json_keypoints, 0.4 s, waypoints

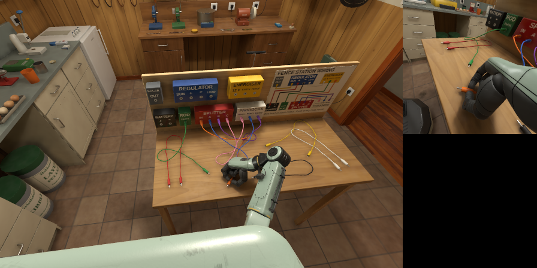R 221 460 9, -29 -26 -92, -66 75 0, 0, tips 23 41 128, 25 67 130, 8 52 80, -13 50 71. Base. Head 83 48. Camera 39 78 791, 8 66 -74, 99 -12 0
{"arm": {"points": [256.4, 490.9, 119.3, 228.1, 452.1, 8.9, 214.9, 467.2, 8.8], "thumb": [22.7, 41.3, 128.1], "index": [25.0, 67.3, 130.2], "middle": [8.2, 52.1, 79.6], "ring": [-13.4, 49.7, 71.2]}, "base": [0.0, 0.0, 0.000], "head": [1.452, 0.839]}

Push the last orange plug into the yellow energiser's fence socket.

{"arm": {"points": [256.4, 490.7, 129.5, 228.0, 451.8, 19.1, 214.8, 466.8, 19.1], "thumb": [22.8, 43.6, 127.2], "index": [24.6, 63.4, 129.4], "middle": [8.2, 53.2, 78.2], "ring": [-13.4, 50.8, 69.7]}}
